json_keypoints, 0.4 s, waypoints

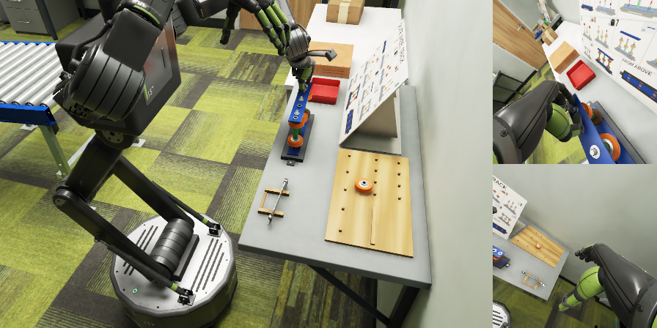R 406 -135 1281, 0 0 -100, 100 0 0, 96, tips 15 -12 123, 21 106 124, 4 106 125, -13 107 122, -28 104 102. L 458 284 943, 0 0 -100, -13 -99 1, 11, tips 18 -28 107, 17 -66 108, 6 -43 74, -10 -40 65, -21 -39 59. Base. Camera 595 -816 1599, -22 71 -67, 96 27 -3
{"right": {"points": [406.0, -135.3, 1401.2, 347.6, -135.1, 1281.4, 463.6, -135.2, 1281.0], "thumb": [15.0, -12.0, 123.1], "index": [21.1, 105.6, 124.2], "middle": [4.0, 106.2, 125.3], "ring": [-12.5, 106.7, 121.6], "little": [-28.1, 104.4, 102.2]}, "left": {"points": [458.9, 284.7, 1062.6, 456.3, 268.7, 942.7, 460.3, 299.6, 942.5], "thumb": [17.6, -28.4, 106.7], "index": [17.4, -65.8, 108.0], "middle": [6.0, -43.3, 73.7], "ring": [-9.7, -40.4, 65.2], "little": [-21.2, -39.5, 58.9]}, "base": [0.0, 0.0, 0.000]}

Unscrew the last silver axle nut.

{"right": {"points": [405.2, -134.5, 1401.5, 346.9, -134.4, 1281.7, 462.9, -134.6, 1281.4]}, "left": {"points": [461.2, 287.1, 1063.3, 447.0, 279.1, 943.4, 474.3, 294.3, 943.2], "thumb": [17.2, -28.5, 106.6], "index": [17.4, -65.6, 107.9], "middle": [5.9, -43.5, 74.0], "ring": [-9.7, -40.2, 64.9], "little": [-21.1, -39.9, 58.3]}}
